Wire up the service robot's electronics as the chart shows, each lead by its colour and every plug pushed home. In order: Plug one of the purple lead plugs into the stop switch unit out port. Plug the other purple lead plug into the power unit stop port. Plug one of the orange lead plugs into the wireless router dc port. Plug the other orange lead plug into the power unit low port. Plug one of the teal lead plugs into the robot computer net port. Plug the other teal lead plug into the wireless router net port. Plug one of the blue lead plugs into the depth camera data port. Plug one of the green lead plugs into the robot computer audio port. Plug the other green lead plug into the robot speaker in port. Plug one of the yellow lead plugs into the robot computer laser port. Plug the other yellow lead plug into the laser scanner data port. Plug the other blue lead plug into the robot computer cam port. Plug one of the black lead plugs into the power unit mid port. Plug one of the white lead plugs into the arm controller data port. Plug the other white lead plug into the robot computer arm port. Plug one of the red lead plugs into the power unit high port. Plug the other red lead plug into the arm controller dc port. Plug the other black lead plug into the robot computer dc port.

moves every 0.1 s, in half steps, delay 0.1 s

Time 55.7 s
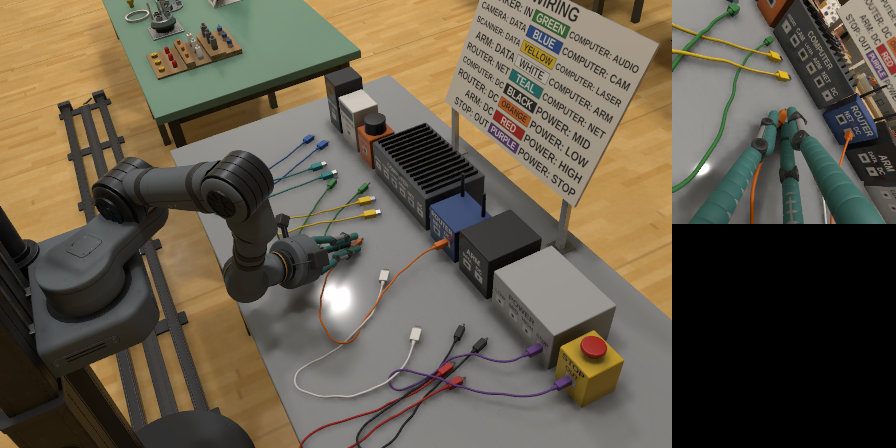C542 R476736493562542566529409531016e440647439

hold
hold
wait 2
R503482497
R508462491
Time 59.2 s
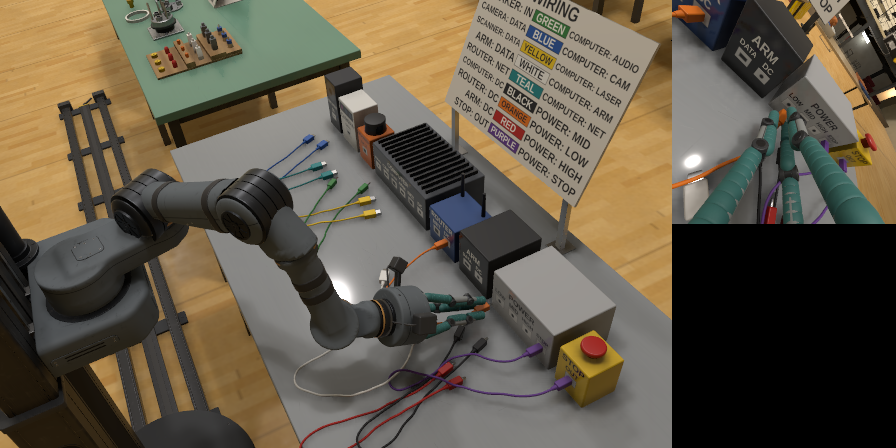C542 R534728435583542537539409517016e449645423

R517500507
R518500509
R519500509
R522500510
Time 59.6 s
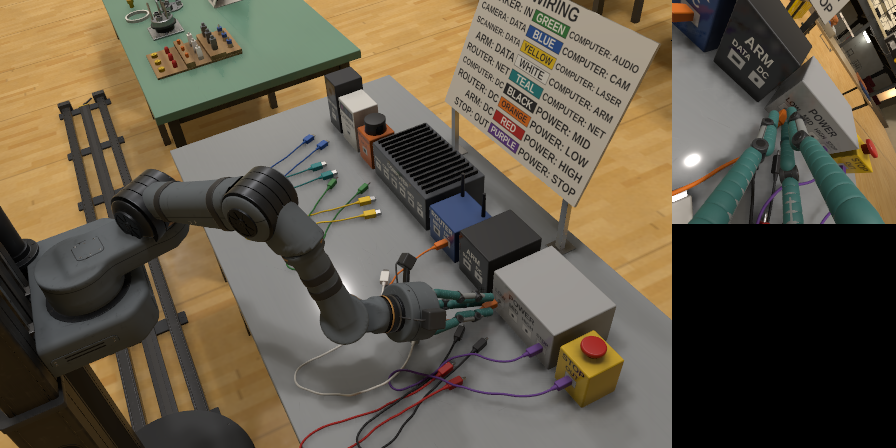C542 R537728437582543537539410518016e451645425

R527500513
R530502516
R523500512
R520500510
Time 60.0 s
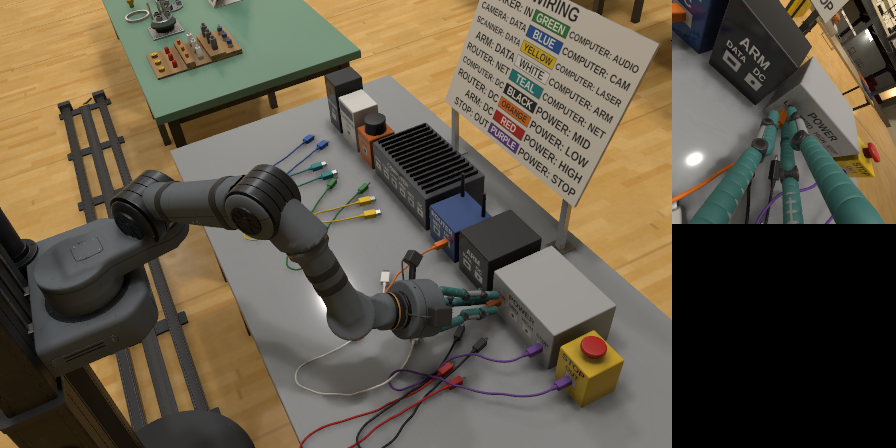C542 R539728437582544537540410518016e452646426

R508500506501500496500
R498500501
R496500501
hold
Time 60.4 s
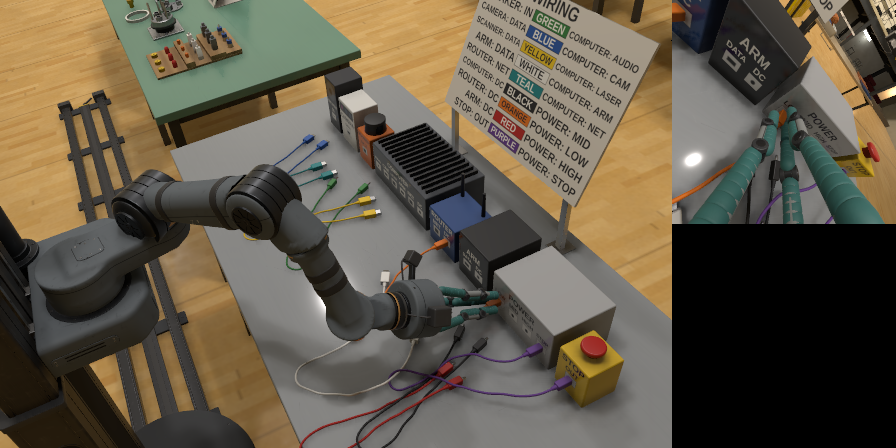C542 R539728437583543536539410518016e452646426

hold
R496500501500500500510
R496500501500500500509
hold
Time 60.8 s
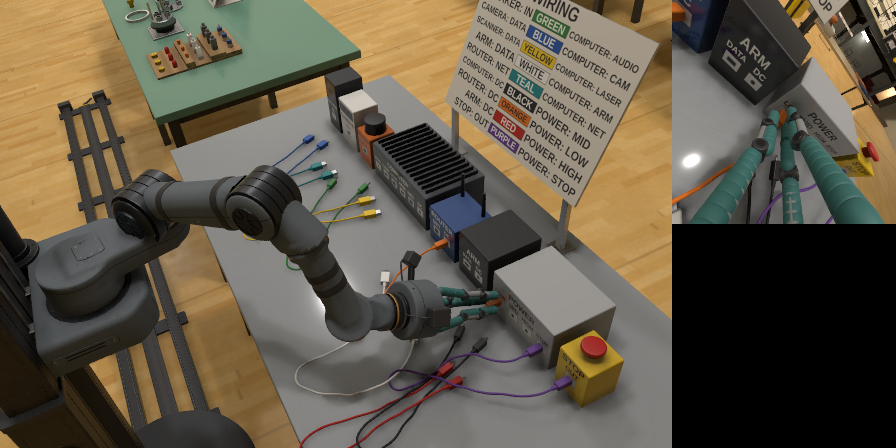C542 R539728437583543536539410518016e452646426

hold
R499498498
R490486495
R479474492
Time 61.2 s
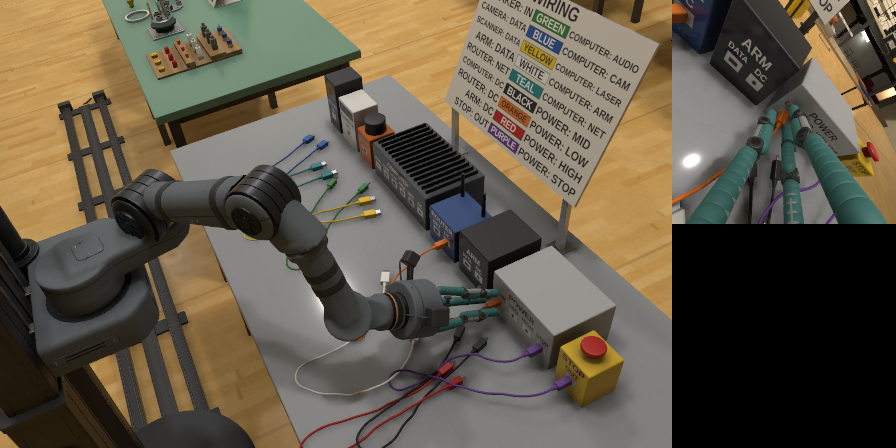C542 R539728438583543536539410518025e452646426

R468474506e472472511
R460482527500500500506
R452490555
R445496572
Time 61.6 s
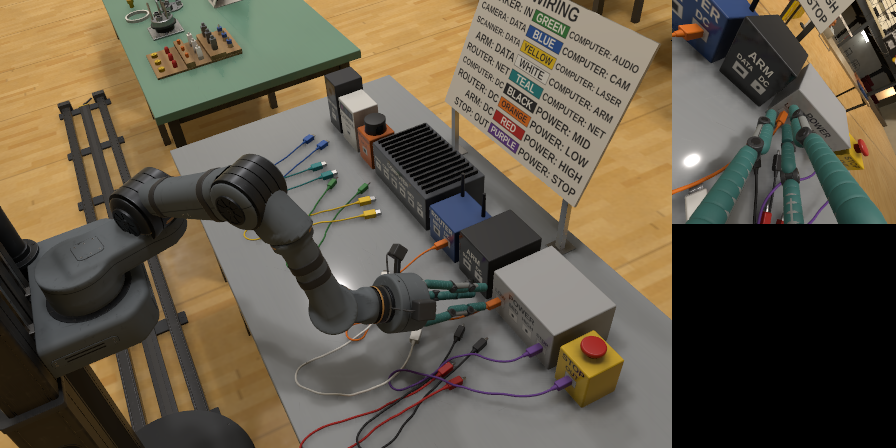C542 R532723439583543536539410518026e447640428

R440500582
R435502587
R436502589500498500500
R435502587
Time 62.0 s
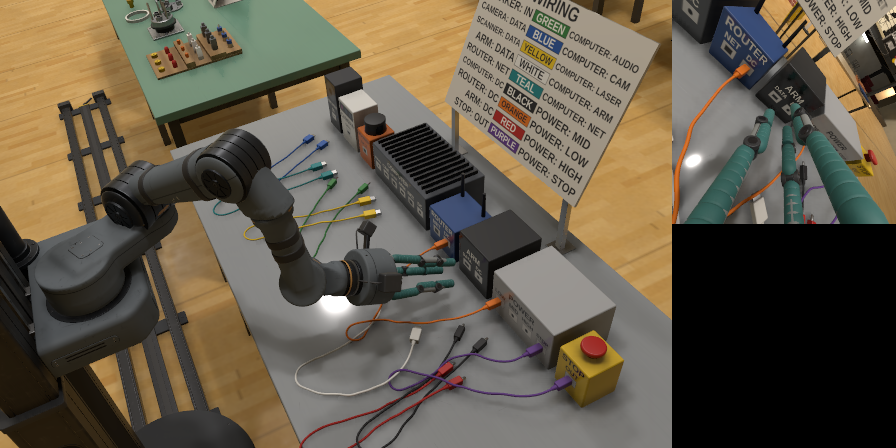C542 R519723456583542536538409518031e441636438

R435502587501498502500
R434502590
R436502589500496500500
R437500587
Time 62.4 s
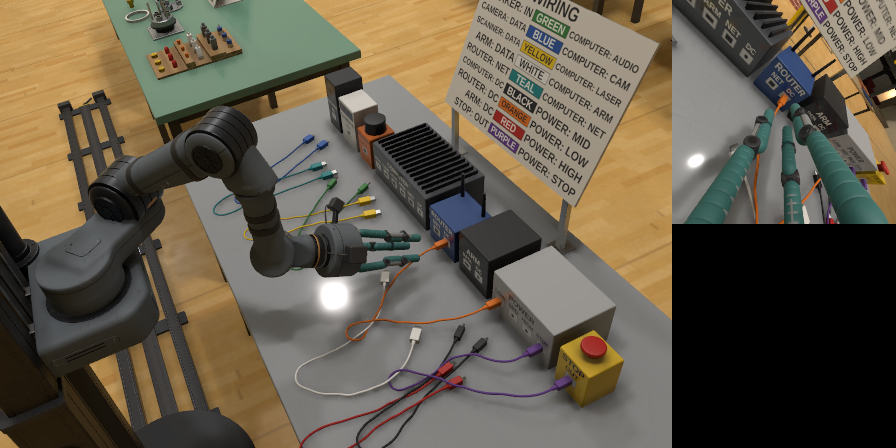C542 R505723475583543537539410518031e435633451

R435500587
R433502588500498500500
R435502587
R437500587501498502500
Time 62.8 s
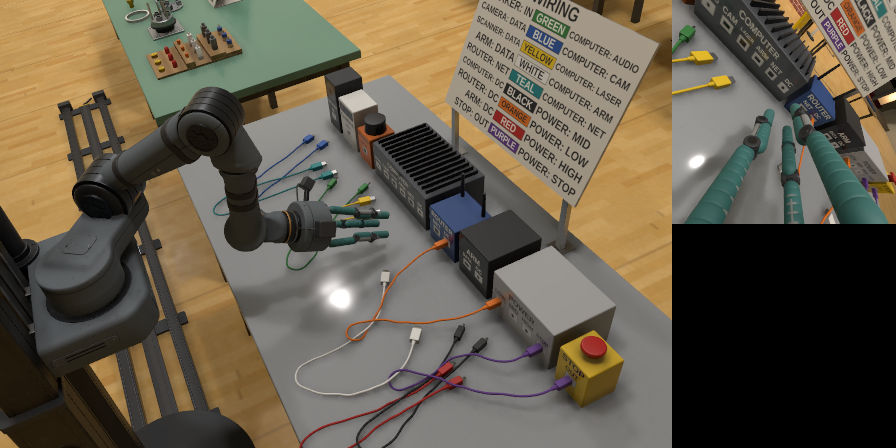C542 R490723494582542538538409519031e429633466

R435500587501496502500
R433500588
R435502587
R435502587499498498500
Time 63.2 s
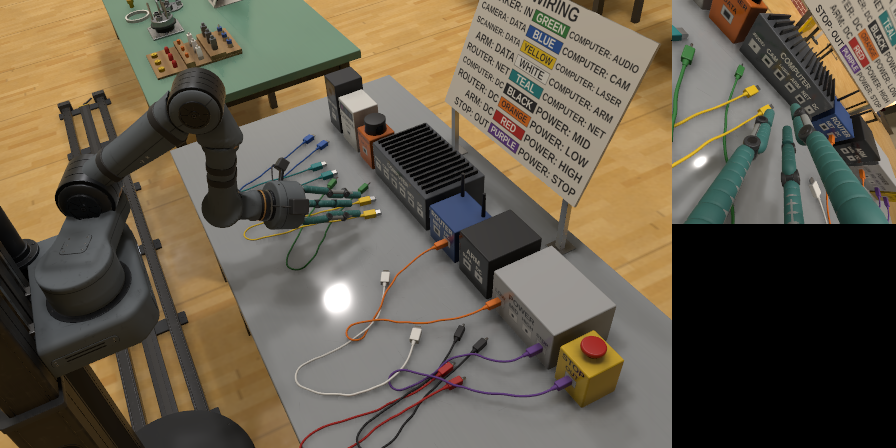C542 R476723512581543540538410519031e419632483

R435500587
R435500587
R435504587500498500500
R436512585
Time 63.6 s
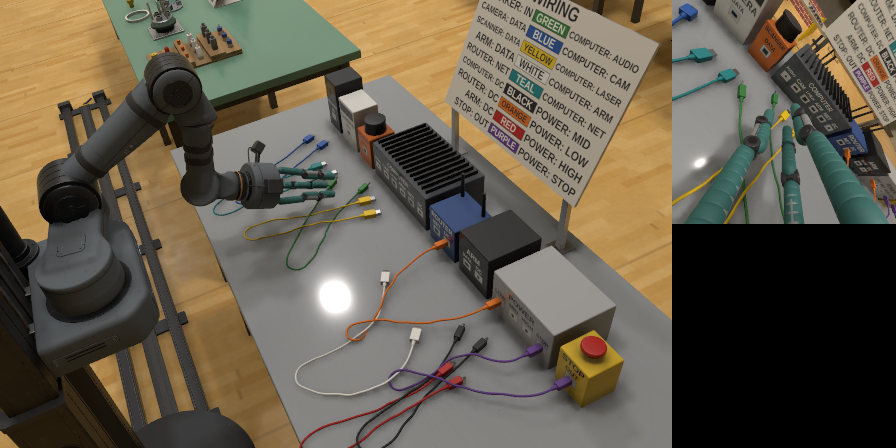C542 R462723531581542541538409520031e404633502

R444518574
R450524562
R466524544
R476522531
